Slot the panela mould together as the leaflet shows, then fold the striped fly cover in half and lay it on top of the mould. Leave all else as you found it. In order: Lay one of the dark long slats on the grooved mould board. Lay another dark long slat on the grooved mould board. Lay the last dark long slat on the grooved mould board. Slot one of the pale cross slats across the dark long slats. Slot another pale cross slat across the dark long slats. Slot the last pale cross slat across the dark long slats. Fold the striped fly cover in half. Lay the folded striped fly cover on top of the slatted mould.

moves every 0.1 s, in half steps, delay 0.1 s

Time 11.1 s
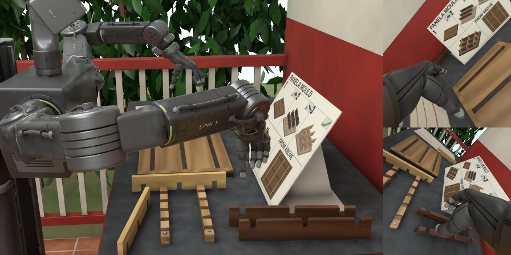C520 R530612477500600500523500597033t513520604i518563605m503567605r490565602l477567592e462569418 L493601624501600500400501506080t513510603i518411604m503411605r489410602l476412586e400564650

R570560485500464500500t500505500i500495500m500497500
R572572489499468498500t499495501i500501500m500498500
R567580493499472498500m500499500
R556580496499478498500t500497500e557546566
R543574498499482498500
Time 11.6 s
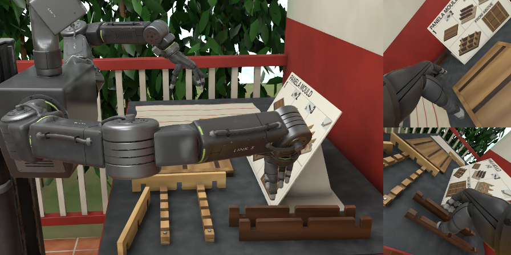C520 R543625475500600501505499600035t512516605i518563605m503564605r490564602l477566591e475578430 L493602624501600500400501506080t513510603i518411604m503411605r489410602l476412586e399564650

R530558499
R521544501499492498500
R512526501
hold
hold
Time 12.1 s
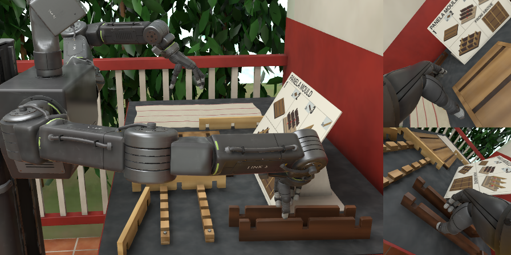C520 R547633475500600500499500600036t513515604i518563605m503563605r490564602l477566591e479583436 L493601624501600500400501506080t513510603i518411604m503411605r489410602l476412586e399564650

hold
hold
R498512496
R497524495
R497536493
R497540495
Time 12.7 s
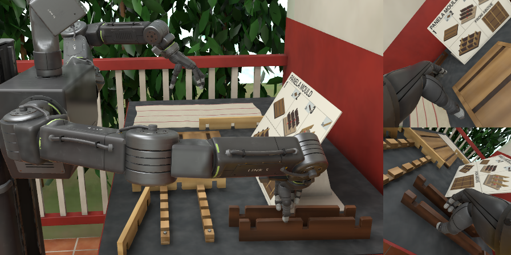C520 R548636475501600500499500600036t513515604i518563605m503563605r490564602l477566591e480585436 L493602624501600500400501506080t513510603i518411604m503411605r489410602l476412586e399564650

R496540495
R497538497
R497528499
hold
hold
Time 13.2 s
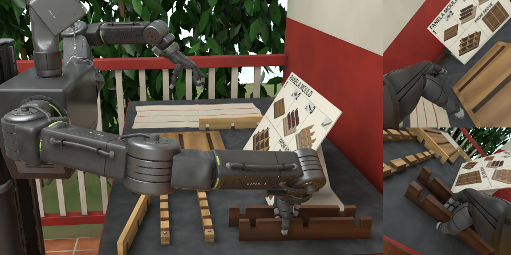C520 R547643475501600500499500600036t513515604i518563605m503563605r490564602l477566591e480588436 L493602624501600500400501506080t513510603i518411604m503411605r489410602l476412586e399564650

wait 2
R496498500t500503500i500497500m500497500r500497500l500496500
R496498502t500505500i500495500m500495500r500495500l500494500
Rt500505500r500495500l500494500
Rt500504500i500495500m500495500r500495500l500495500
Rt500504500i500495500m500495500r500495500l500495500
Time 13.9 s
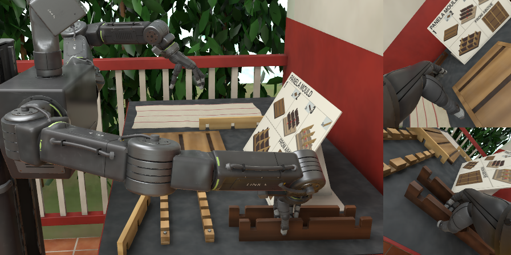C520 R547643475501600500499500600025t513520604i518558605m503558605r490558602l477559591e480588436 L493602624501600500400501506080t513510603i518411604m503411605r489410602l476412586e399564650

Rt500504500i500495500m500495500r500495500l500495500
Rt500504500i500495500m500495500r500495500l500495500
Rt500504500i500495500m500495500r500495500l500495500
Rt500505500i500495500m500495500r500495500l500495500
Rt500505500i500495500m500495500r500495500l500495500
